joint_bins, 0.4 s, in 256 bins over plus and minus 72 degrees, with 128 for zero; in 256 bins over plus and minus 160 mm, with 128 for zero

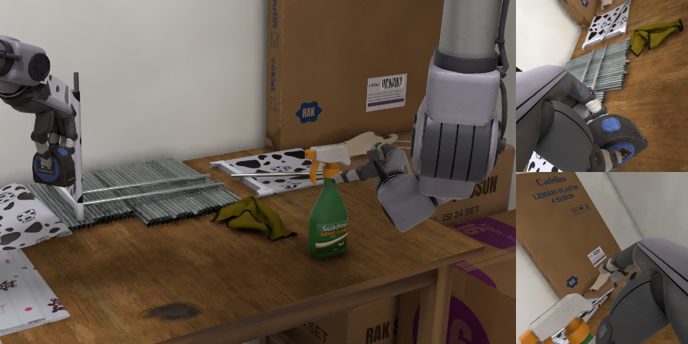R joints -3 -1 69 141 -25 -77, 511 -68 206, 61 75 -26, 79 -56 25, 96, tips 15 -12 123, 26 105 124, 5 106 125, -16 106 122, -40 102 103. L joints -32 50 109 41 -34 4, 344 455 230, 0 0 -100, -98 22 0, 26, tips 16 -24 124, 22 -65 125, 5 -64 125, -12 -63 121, -31 -61 110. Torso joints 674. Base. Camera -814 -176 655, 92 21 -33, 22 -97 1

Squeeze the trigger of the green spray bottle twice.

128 128 128 128 128 128 255 128 128 128 128 128 128 128 128 128 128 128 128 128 128 128 128 128 128 128 128 128 30 128 128 128 128 128 128 128 128 128 128 128 128 128 128 128 128 123 137 126
